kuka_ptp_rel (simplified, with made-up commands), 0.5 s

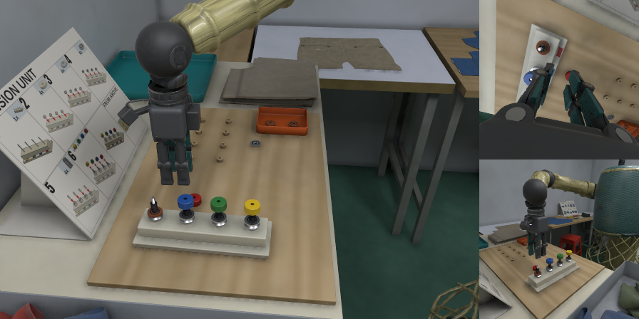R joints 98 -6 75 67 -76 -79 -134, 774 296 928, 0 0 -100, 41 -91 0, 30. Torso joints 631. Base. Camera 374 843 1426, 36 -73 -58, -90 -44 0

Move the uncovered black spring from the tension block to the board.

PTP_REL {A1 -1.29, A2 -5.87, A3 -0.03, A4 -7.88, A5 0.54, A6 -0.60, A7 -1.62}
SET_torso({t1 0.9})
